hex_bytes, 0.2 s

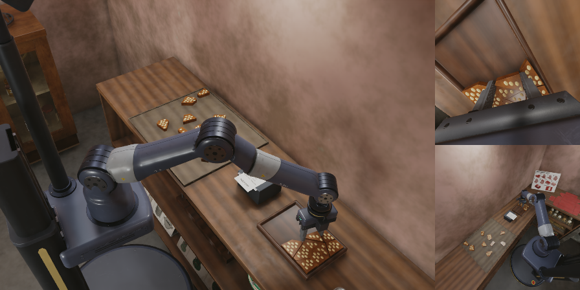R 297 1089 723, 0 100 -1, 95 0 31, 52. Base. Camera 1130, 0 69 72, 100 0 0

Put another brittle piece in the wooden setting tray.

8028137FF80080080090C800800800
